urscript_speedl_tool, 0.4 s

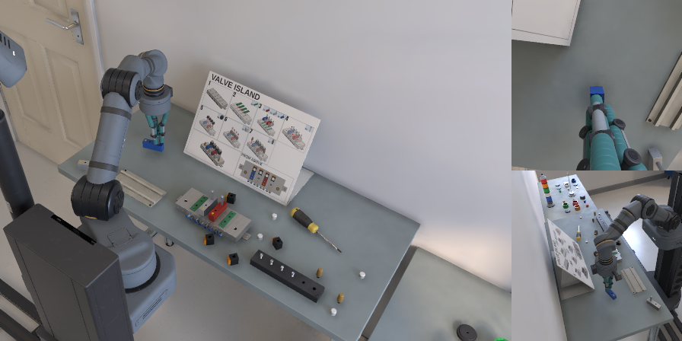R -246 1152 1318, 0 100 0, 45 0 -89, 7. Base. Camera 2087, 5 69 72, 100 -7 0

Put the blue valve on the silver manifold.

speedl(in_tool([0.033, 0.224, -0.046, 0.01, 0.00, -1.05]), a=5)
rq_move(255)
set_base([0.000, 0.000, 0.000])
